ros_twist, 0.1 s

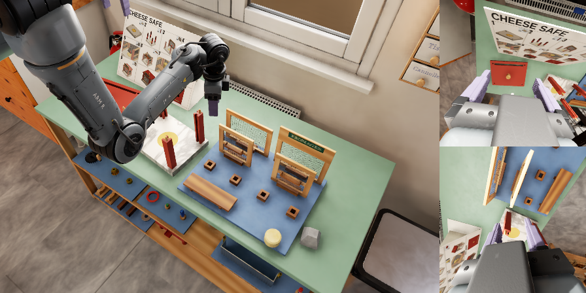R 431 -290 248, 0 0 -100, -87 -49 0, 50. L 587 259 341, 0 0 -100, 0 -100 0, 94. Base. Camera -177 -714 978, 52 34 -79, 55 -84 0

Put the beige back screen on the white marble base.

right_twist: {linear: {x: 0.096, y: -0.051, z: -0.003}, angular: {x: 0.02, y: 0.01, z: -0.63}}
right_gripper: {position: 0.050}
left_twist: {linear: {x: 0.000, y: 0.000, z: 0.000}, angular: {x: 0.00, y: 0.00, z: 0.00}}
left_gripper: {position: 0.094}
cmd_vel: {linear: {x: 0.000, y: 0.000}, angular: {z: 0.00}}
